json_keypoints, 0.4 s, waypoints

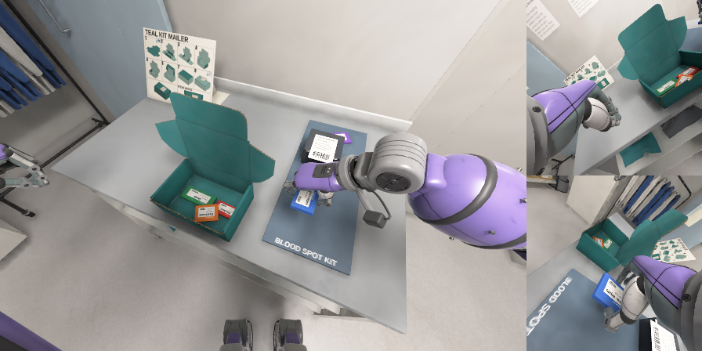R 360 -105 947, 10 -5 -99, 41 91 0, 33, tips 16 14 114, 15 79 116, 6 45 63, -10 43 56. L 349 467 1034, 16 -8 -98, -88 44 -17, 0, tips 14 -46 123, 21 -51 124, 5 -47 123, -10 -43 56. Base. Head 0 54. Camera 133 0 1362, 58 0 -81, 0 -100 0
{"right": {"points": [348.1, -99.3, 1066.4, 349.6, -128.9, 947.1, 371.3, -80.9, 947.1], "thumb": [16.0, 14.1, 114.3], "index": [15.0, 79.2, 115.9], "middle": [6.4, 44.5, 63.0], "ring": [-10.3, 43.5, 55.6]}, "left": {"points": [330.6, 476.2, 1152.1, 340.5, 471.3, 1032.2, 358.1, 462.4, 1035.7], "thumb": [14.5, -46.1, 123.2], "index": [21.2, -51.3, 124.0], "middle": [5.4, -46.6, 122.9], "ring": [-10.4, -43.0, 55.7]}, "base": [0.0, 0.0, 0.000], "head": [0.001, 0.951]}

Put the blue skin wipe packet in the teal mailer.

{"right": {"points": [323.7, -35.2, 1074.0, 327.0, -57.0, 954.6, 342.2, -22.6, 954.6], "thumb": [16.3, 21.7, 113.3], "index": [15.9, 72.2, 114.6], "middle": [6.4, 44.5, 62.8], "ring": [-10.2, 42.9, 55.9]}, "left": {"points": [330.4, 476.2, 1152.0, 340.5, 471.2, 1032.1, 358.0, 462.4, 1035.6], "thumb": [21.1, -82.3, 100.5], "index": [19.1, -34.7, 115.9], "middle": [4.4, -31.8, 113.0], "ring": [-10.4, -42.5, 56.0]}, "base": [0.0, 0.2, 0.000], "head": [0.003, 0.950]}
